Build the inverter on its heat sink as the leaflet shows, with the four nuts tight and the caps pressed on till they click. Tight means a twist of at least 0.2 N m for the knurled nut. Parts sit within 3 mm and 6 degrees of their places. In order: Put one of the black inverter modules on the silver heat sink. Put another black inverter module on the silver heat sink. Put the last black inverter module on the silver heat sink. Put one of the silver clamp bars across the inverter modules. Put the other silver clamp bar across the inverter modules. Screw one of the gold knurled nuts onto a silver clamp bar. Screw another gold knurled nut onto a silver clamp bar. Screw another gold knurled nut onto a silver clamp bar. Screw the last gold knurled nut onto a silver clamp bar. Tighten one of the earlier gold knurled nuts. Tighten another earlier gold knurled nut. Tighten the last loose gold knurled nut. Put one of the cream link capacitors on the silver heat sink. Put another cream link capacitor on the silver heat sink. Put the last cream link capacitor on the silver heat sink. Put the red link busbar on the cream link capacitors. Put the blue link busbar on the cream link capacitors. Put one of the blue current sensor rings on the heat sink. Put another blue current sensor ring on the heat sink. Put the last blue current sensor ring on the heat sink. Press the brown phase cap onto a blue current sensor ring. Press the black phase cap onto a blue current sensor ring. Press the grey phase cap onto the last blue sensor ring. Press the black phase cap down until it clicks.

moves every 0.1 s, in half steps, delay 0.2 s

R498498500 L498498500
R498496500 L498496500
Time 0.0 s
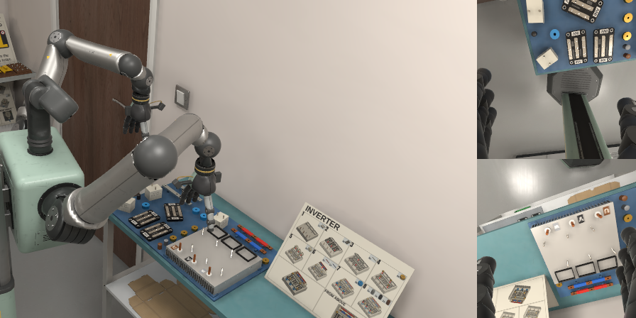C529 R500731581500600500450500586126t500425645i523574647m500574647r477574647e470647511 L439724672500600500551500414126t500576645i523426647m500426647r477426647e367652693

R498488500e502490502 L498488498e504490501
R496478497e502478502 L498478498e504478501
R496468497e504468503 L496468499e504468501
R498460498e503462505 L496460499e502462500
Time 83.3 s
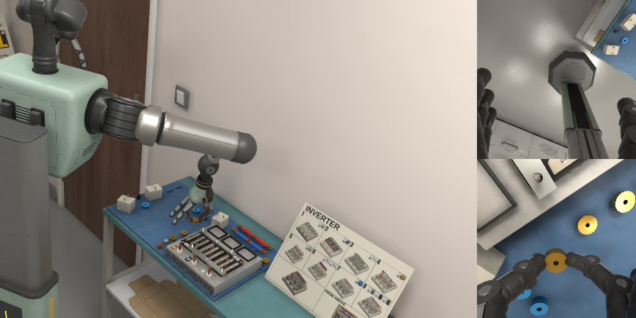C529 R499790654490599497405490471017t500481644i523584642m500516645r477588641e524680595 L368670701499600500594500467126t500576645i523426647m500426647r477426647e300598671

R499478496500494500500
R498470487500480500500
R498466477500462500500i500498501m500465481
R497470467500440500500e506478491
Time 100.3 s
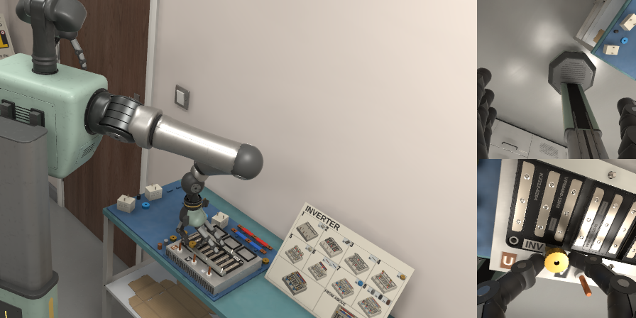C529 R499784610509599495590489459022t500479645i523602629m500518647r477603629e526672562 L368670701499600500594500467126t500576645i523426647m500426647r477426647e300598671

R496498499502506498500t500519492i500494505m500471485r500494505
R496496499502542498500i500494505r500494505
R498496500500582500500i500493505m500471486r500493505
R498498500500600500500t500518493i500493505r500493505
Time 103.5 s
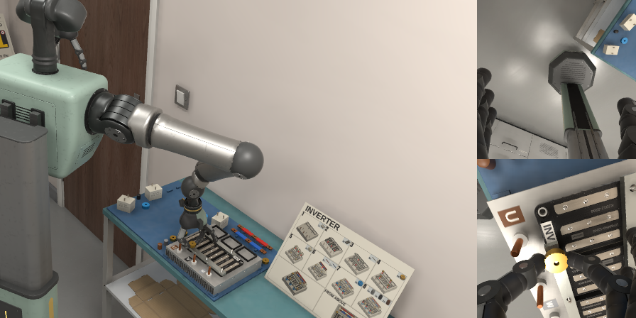C529 R499784610509599506583489554018t500481644i523578645m500517646r477578645e525668555 L368670701499600500594500467126t500576645i523426647m500426647r477426647e300598671

Rt500511496m500482493
Rt500504499m500493498
R496498499500494500500t500499500m500500501
R498498500500458500500m500501500
R498498500500418500500t500499500
R498498500500398500500t500499500m500500499
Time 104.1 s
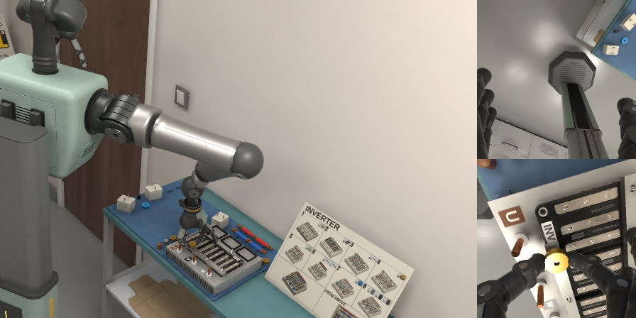C529 R498784611508599506580490559021t500480644i523578645m500518647r477578645e525667554 L368670701499600500594500467126t500576645i523426647m500426647r477426647e300598671

R500496498500396500500t500499500m500501499
R500498498500394502500
R500498498500394502500t500499500
R500498500502392502500t500499499
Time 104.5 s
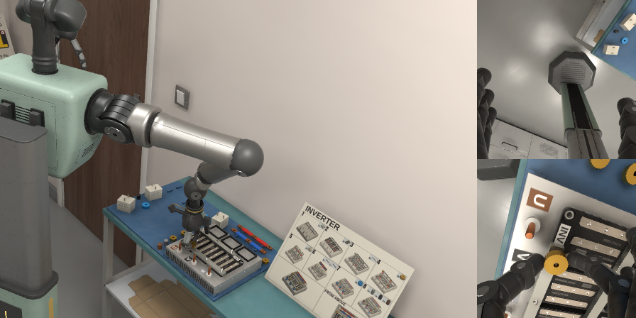C529 R498784611502599510517490598023t500478644i523578645m500519646r477578645e525663552 L368670701499600500594500467126t500576645i523426647m500426647r477426647e300598671

R498498500502394500500
R498498500500392500500t500500499
R498498500500394500500t500501500
R498498500500392500500
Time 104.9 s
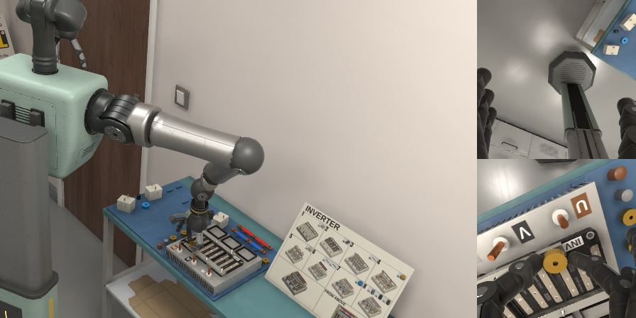C529 R498784611494599508441489580025t500477644i523578645m500520646r477578645e525663552 L368670701499600500594500467126t500576645i523426647m500426647r477426647e300598671

R498498500500394500500
R498500500500394500500
R496498501500394502500t500501500
R496498499500394500500
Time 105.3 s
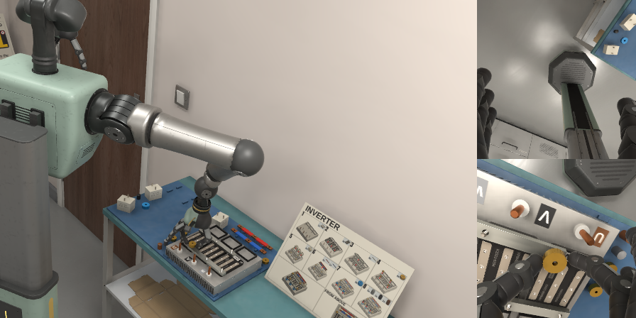C529 R498784611490599501401490512025t500477644i523578645m500520646r477578645e525667555 L368670701499600500594500467126t500576645i523426647m500426647r477426647e300598671

R498498500500394500500
R498498500500396500500t500502500
R496498499500394500500t500501500
R496498499500394500500e501518525
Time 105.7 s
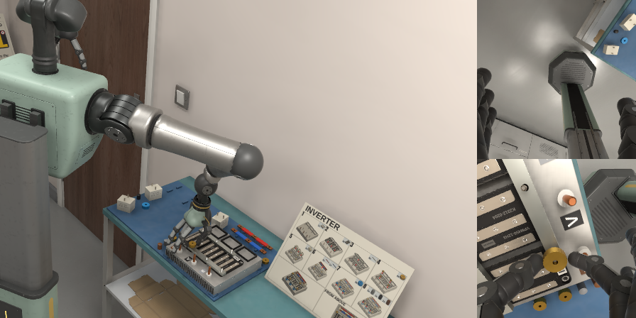C529 R498784611492599493424489436025t500478644i523578645m500520646r477578645e526671558 L368670701499600500594500467126t500576645i523426647m500426647r477426647e300598671

R496498499500396500500
R498498500500394500500
R496500497500394500500i500502499r500502499
R496498497500394500500t500501500
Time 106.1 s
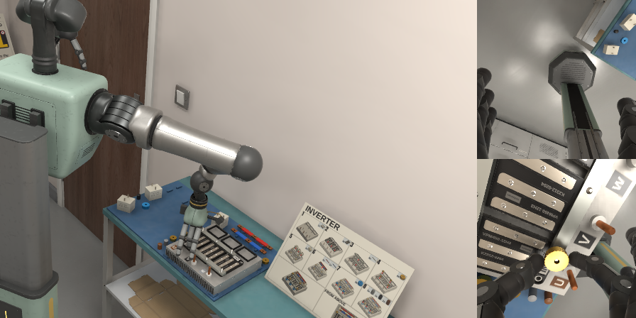C529 R498784611499599490493490401024t500478644i523578645m500520646r477578645e526674562 L368670701499600500594500467126t500576645i523426647m500426647r477426647e300598671

R496498497500392500500
R498500498500396500500
R498498498500398500500t500499501i500523485m500500501r500523485
R498498498500436500500t500502501m500497501
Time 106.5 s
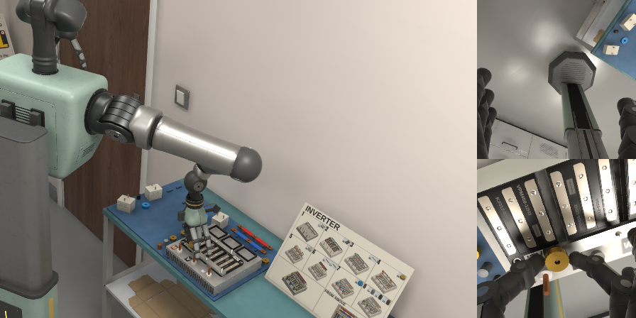C529 R498784611507599492568490427024t500479644i523579645m500520646r477579644e526675562 L368670701499600500594500467126t500576645i523426647m500426647r477426647e300598671

R498498498500476500500t500506498i500516489m500489496r500516489
Rt500517493i500500499m500474488r500501500
R498498500500506500500t500524489i500494505m500466481r500494505
R496498501500542500500t500522491i500494505m500469484
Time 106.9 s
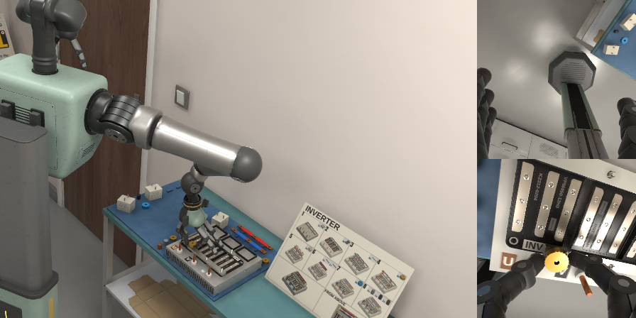C529 R498784610510599495590489459020t500480644i523600632m500517646r477600631e526674560 L368670701499600500594500467126t500576645i523426647m500426647r477426647e300598671

R498498502500582500500t500521491i500493505r500494505
R498496500500602498500t500519492i500493505m500470485r500493505
R498498500500608498500i500493504m500471486r500493504
R498498500500606498500t500518493i500493504m500472487r500496503
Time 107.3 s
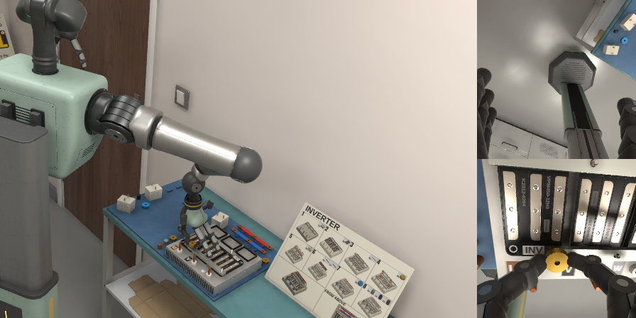C529 R498784611507599492566490426017t500482644i523592638m500517646r477593637e526675562 L368670701499600500594500467126t500576645i523426647m500426647r477426647e300598671

R498498498500606498500t500517493m500473487r500496503
R498498498500606500500t500516493i500494503r500495503
R496498497500608500500m500475488r500499500
R496498497500606500500t500515494i500495502r500502499
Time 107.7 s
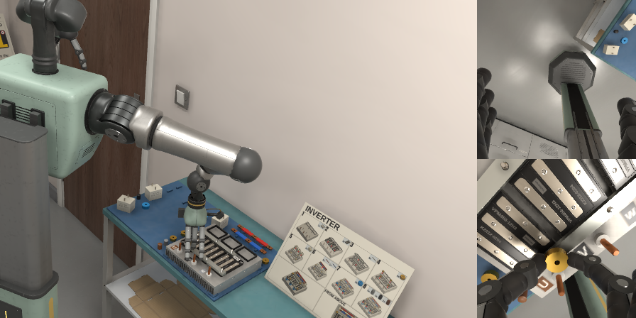C529 R498784611499599490491490401018t500482644i523584642m500517646r477587641e526674561 L368670701499600500594500467126t500576645i523426647m500426647r477426647e300598671

R496498497500606500500i500496502m500475489r500499500
R496498497498606498500
R496498497498606498500t500516494r500499501
R496498497500606500500m500476489r500497501
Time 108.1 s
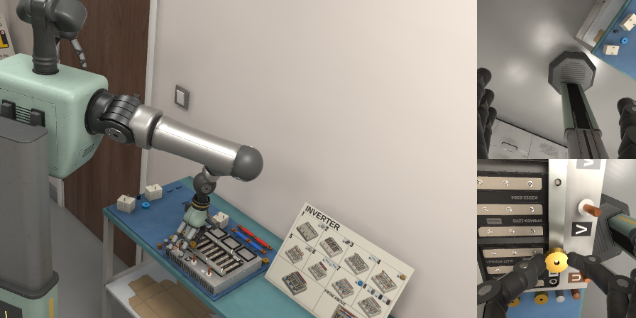C529 R499784611492599494422490438018t500481644i523579645m500517646r477585642e526671558 L368670701499600500594500467126t500576645i523426647m500426647r477426647e300598671

R495498497502606500500t500516494m500477490r500498501
R495498497500606500500t500515494m500478490r500500499
R495498497500604500500m500479491r500498501
R495498495500606500500
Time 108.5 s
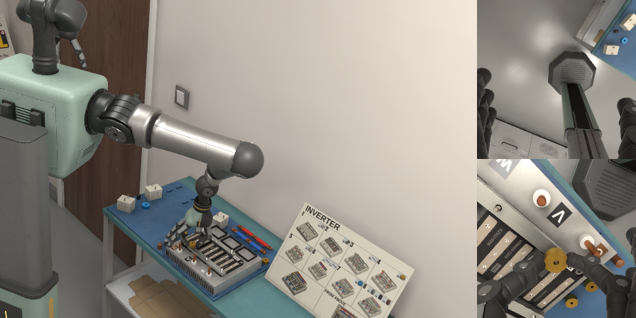C529 R499784611490599501402490514018t500481644i523578645m500516646r477582644e525666554 L368670701499600500594500467126t500576645i523426647m500426647r477426647e300598671

R490500490498606500500r500496502
R485500485498606502500m500483492r500498501
R479498482499608504500t500511496m500489495
R477498485500606502500t500507498m500495498r500498500
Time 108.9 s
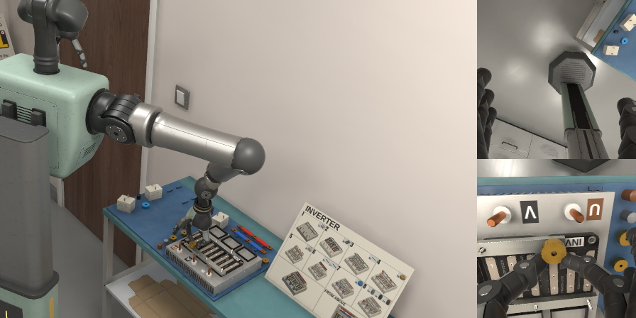C529 R501784613496599509442490581007t500483644i523578645m500508643r477580645e525663552 L369670702499600500594501467126t500576645i523426647m500426647r477426647e299598671

R474498489500606502500t500505499m500498499
R473498494500604502500t500503500i500501499m500499500
R473498501502606502500t500502500i500503498m500499500r500504499
R476498505502606502500t500501500i500507497m500499500r500507497
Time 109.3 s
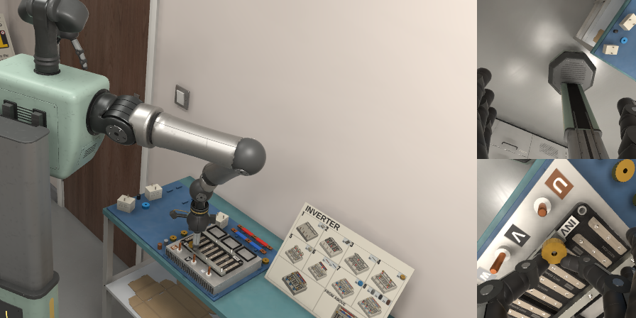C529 R501784610504599510519489598010t500484644i523578645m500512644r477578645e525663552 L369669700499600500594501467126t500576645i523426647m500426647r477426647e299598671

R478498508502598502500t500501500i500509495m500499500r500509495
R486498509502564500500t500501500i500510495m500498500r500509495
R492498511502524500500i500508495m500495499r500509495
Rt500503499m500493498r500505497
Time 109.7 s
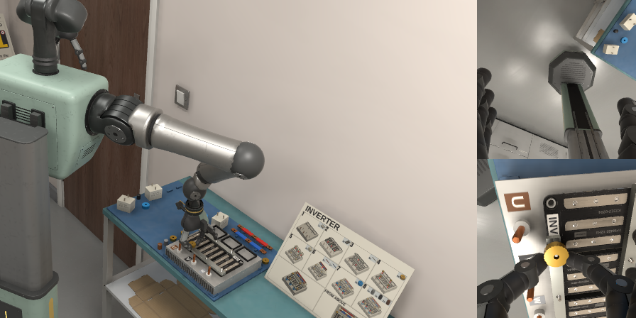C529 R499784609508599506581490558019t500482645i523585641m500518647r477585641e525668554 L368670701499600500594500467126t500576645i523426647m500426647r477426647e300598671

Rt500503499
Rt500502499m500495498
Rt500501500i500499500m500498500
R495498505500492500500t500501500i500499501m500501500
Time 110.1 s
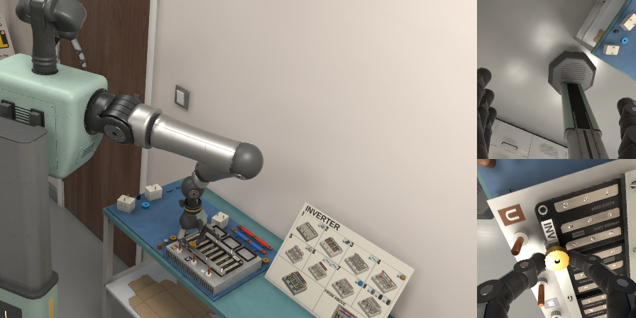C529 R499784610508599505584490554020t500481645i523592638m500518647r477592638e525668555 L368670701499600500594501467126t500576645i523426647m500426647r477426647e300598671

R495498505500456500500t500499500m500501500
R495498503502416500500m500501500
R498498500502398500500t500499500m500501500
R500498498500396500500t500497500m500503500
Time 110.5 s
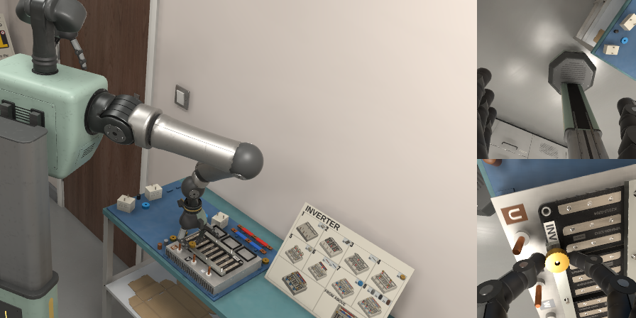C529 R498784611507600507569490572022t500479646i523591638m500520647r477592638e525666554 L368670701499600500594500467126t500576645i523426647m500426647r477426647e300598671

R502498498500396500500t500496500m500503500
R502498498502394500500t500497499
R498498498500394500500
R498498500500394500500i500503498r500503498
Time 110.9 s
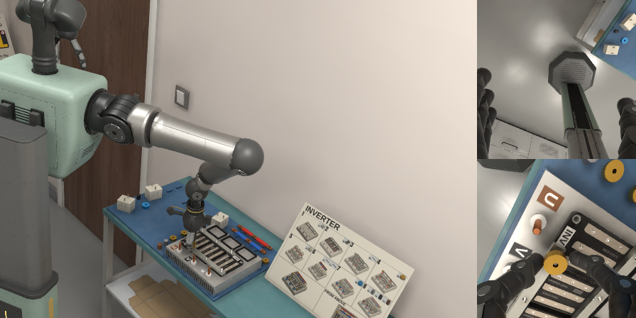C529 R498784611499599510497490599028t500476646i523591638m500522647r477592638e525663552 L368670701499600500594500467126t500576645i523426647m500426647r477426647e300598671

R500498502500394500500t500501500i500505497r500504497
R507498506502392500500
R514498513504392499500t500502500
R518500522504394499500i500502498
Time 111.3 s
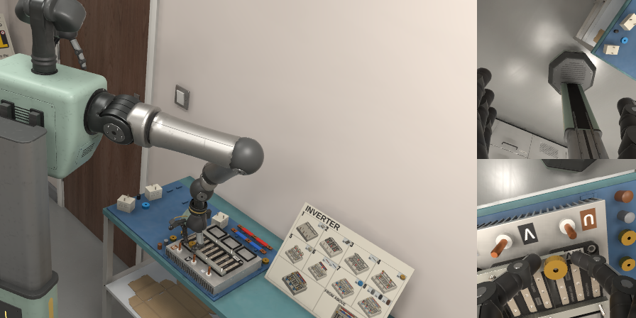C529 R496784608491599505426490566030t500475645i523595636m500523647r477594636e525664553 L368669700500600500594500467126t500576645i523426647m500426647r477426647e300598671

R509502516502388500500i500504497r500502499
R499500506502390500500
R494500499502390500500
R493496494500392500500i500504497r500502498
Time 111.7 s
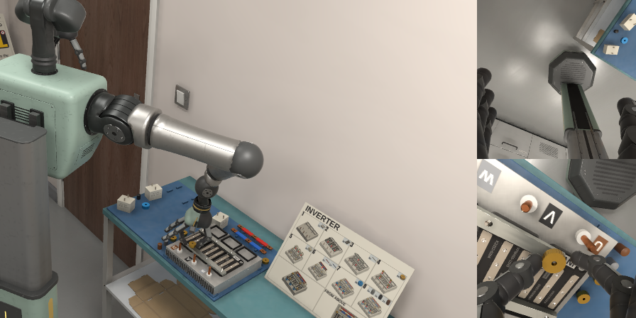C529 R499784611489599499401489493028t500476645i523596635m500523647r477597634e526669556 L369670702499600500594501467126t500576645i523426647m500426647r477426647e300598671

R495496495500392500500i500504496r500503497
R498498500500392500500m500500499r500504496
R498500502500394500500r500503498
R498500502500394500500r500502498
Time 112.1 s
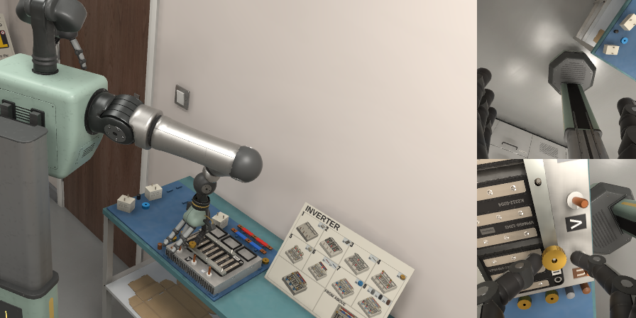C529 R498784610493599492438489422028t500476645i523600632m500523647r477597634e525674559 L368669701500600500594500467126t500576645i523426647m500426647r477426647e300598671

R498498500500394500500i500501499r500504496e501510515
R496498497500394500500i500501499r500504496
R496498497500394500500
R495498495500394502500
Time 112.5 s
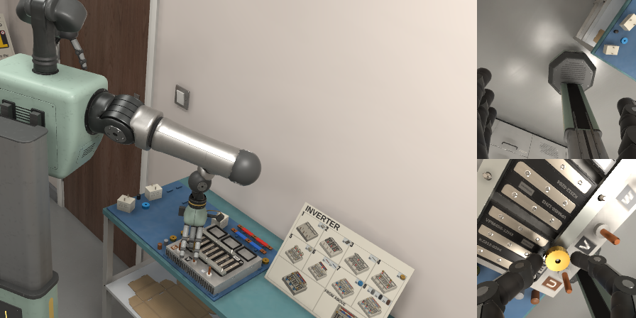C529 R498784611502599489514489402028t500476645i523602630m500522646r477600631e525677561 L368670701499600500594501467126t500576645i523426647m500426647r477426647e300598671

R496498497500396502500
R498498498500398500500t500501500
R498498500502434500500t500505500m500496500
R498498498502478500500
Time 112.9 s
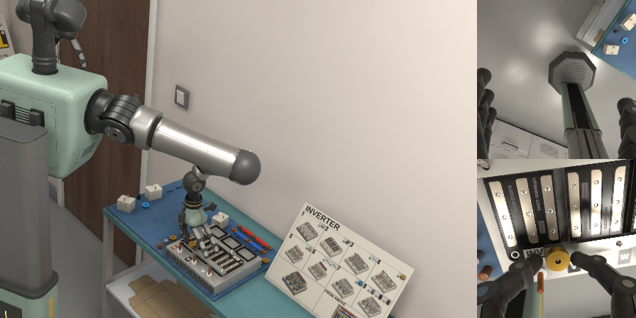C529 R498784611509599493581489442028t500476645i523602629m500522646r477602629e525676560 L368670701500600500594500467126t500576645i523426647m500426647r477426647e300598671

R498498498500496500500
Rt500502499m500497499r500500501
Rt500510496i500498502m500485494r500497503
Rt500517492i500495504m500473487r500494505
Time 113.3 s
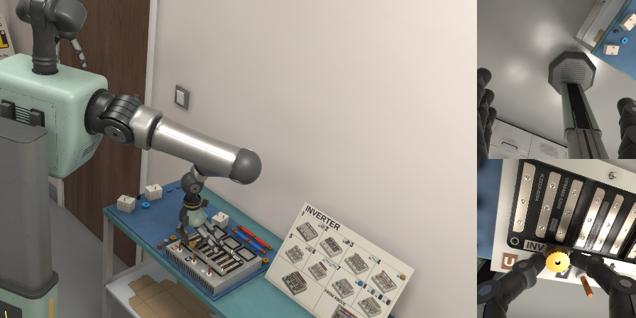C529 R498784611510599496590489459022t500480645i523602629m500520646r477602629e525675560 L368670701499600500594500467126t500576645i523426647m500426647r477426647e300598671

Rt500520491i500494505m500469485r500494505
R496498497500506500500t500521491i500494505m500468485r500494505
R496498499500540500500t500521491i500494505m500468484r500494505
R496498499500582498500i500493505r500493505
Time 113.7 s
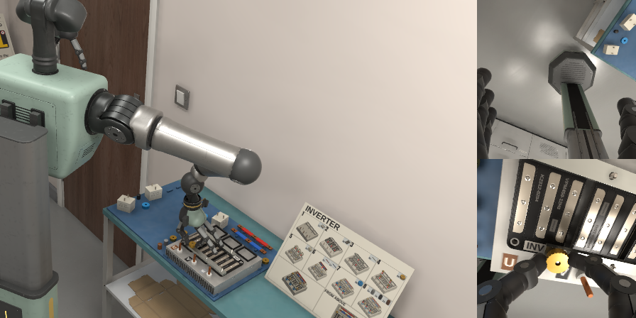C529 R498784611509599496590490458018t500482644i523597633m500518645r477597634e525675560 L368670701499600500594500467126t500576645i523426647m500426647r477426647e300598671

R498498500500604498500t500519492i500493504m500470485r500493505
R498498500500608500500t500518492i500493504m500471486r500494504
R496498497500606500500i500493504m500472487r500494504
R496498497500604498500t500517493i500493504r500496502
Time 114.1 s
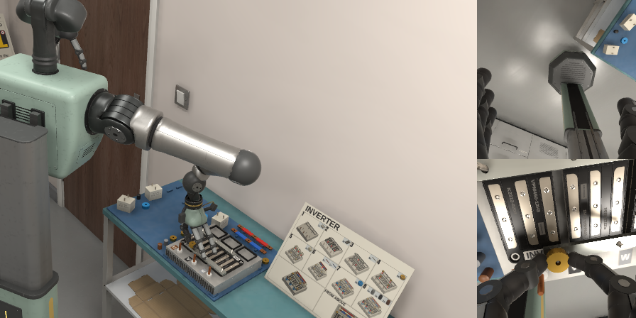C529 R498784611505599491549490413018t500483644i523589639m500518646r477590639e525677561 L368670701499600500594500467126t500576645i523426647m500426647r477426647e300598671

R495498497498606498500i500493503
R495498497500606500500i500494503m500473488
R495498497500606500500t500517493i500496502m500474488r500497501
R495498497500606500500r500496502
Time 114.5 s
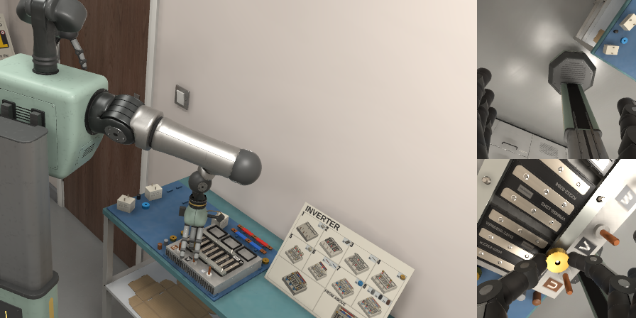C529 R499784611498599490472490405018t500482644i523581643m500518646r477585642e525675559 L368670701499600500594500467126t500576645i523426647m500426647r477426647e300598671

R493500496500606500500t500516493m500475489r500496502
R492500498500606500500m500476489r500496502
R492498498500604500500m500477490
R494498499500606500500
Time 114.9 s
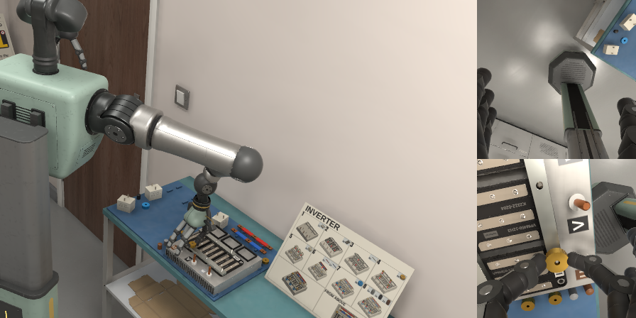C529 R499784611491599495411490455018t500481644i523578645m500517645r477581644e525670556 L368670701499600500594500467126t500576645i523426647m500426647r477426647e300598671

R494500499502606500500r500498500
R492500498502606500500
R493498496500606500500
R489500492498606502500
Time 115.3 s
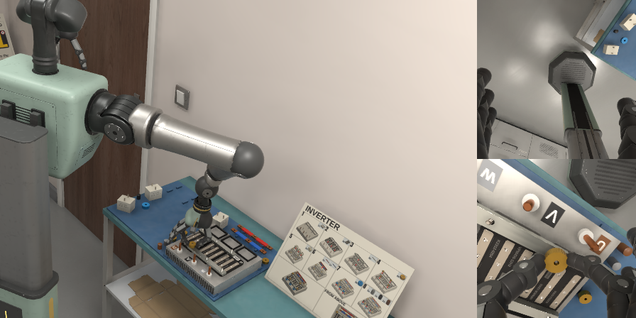C529 R499784611491599504406490533018t500480644i523578645m500517645r477577645e525665554 L368670701499600500594500467126t500576645i523426647m500426647r477426647e300598671

R485500485500606502500
R477498481500608502500t500514495m500488495
R473498482499608504500t500508498i500499501m500495499
R470498488499608504500t500505499m500498500
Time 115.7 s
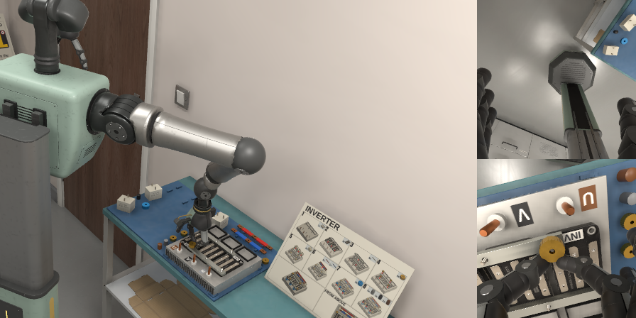C529 R501785613498599510459490591004t500485643i523578645m500507642r477577645e525662552 L369670702499600500594501467126t500576645i523426647m500426647r477426647e299598671

R468498496502606502500t500503500m500500501
R469500502502604502500t500502500i500502499m500501501r500503499
R472500507502606502500t500501500i500506497m500501500r500506498
R477498512502600502500t500501500i500509495r500509496
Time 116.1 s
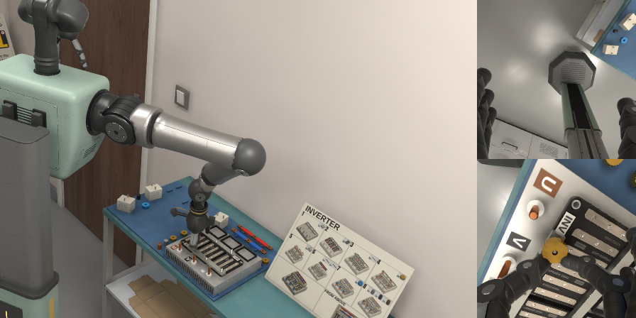C529 R501784609506599509538489592010t500485644i523577645m500513645r477577645e525664553 L369669700499600500594501467126t500576645i523426647m500426647r477426647e299598671

R487498512502566500500t500501500i500511494m500497499r500510495
R494500507502524500500i500510494m500496499r500510494
Rt500503499i500508495m500494498
Ri500504497
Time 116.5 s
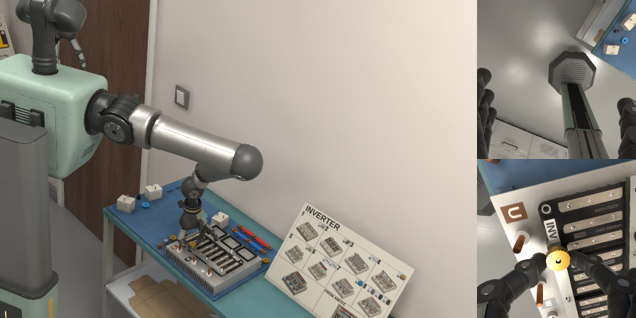C529 R498785610508600505583490555020t500481645i523588640m500520647r477588640e525669555 L368670701500600500594500467126t500576645i523426647m500426647r477426647e300598671

Rt500503499i500501499m500495499
Rt500501500i500499501m500498500r500499500
Rt500501500i500498501m500501500r500498501
Rt500499500m500501500
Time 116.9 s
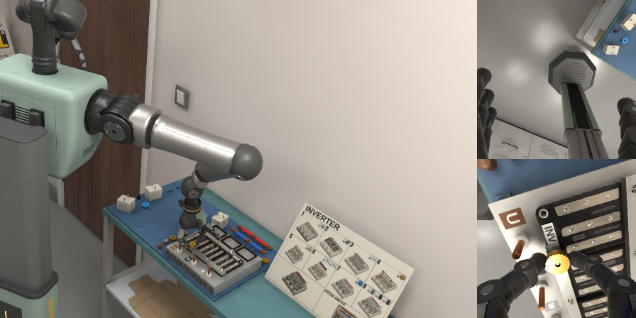C529 R498785611508600506583490554021t500481646i523592637m500519647r477592637e525669555 L368670701499600500594501467126t500576645i523426647m500426647r477426647e300598671

Ri500499501m500501500
Rt500499500m500502500
Rt500497500m500503500
Rt500496500m500504500
Rt500496499m500502500
Ri500503497r500504498
